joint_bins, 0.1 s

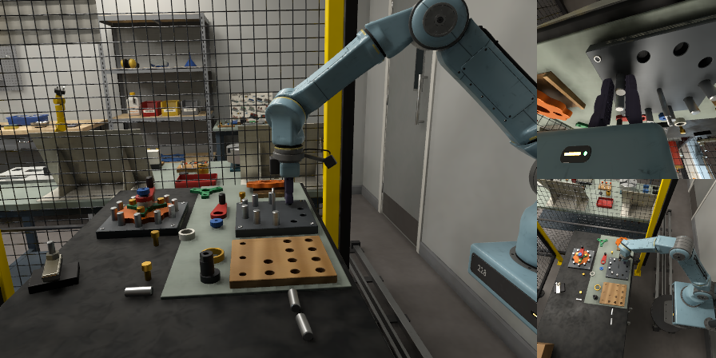R joints 14 37 -3 90 -14 61 -34, 597 -150 38, 0 0 -100, 0 100 0, 18. Torso joints 588. Base. Camera 685 692 318, -5 -96 -27, -100 6 -3

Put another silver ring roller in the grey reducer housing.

128 128 128 128 128 128 128 98 128 128 128 128
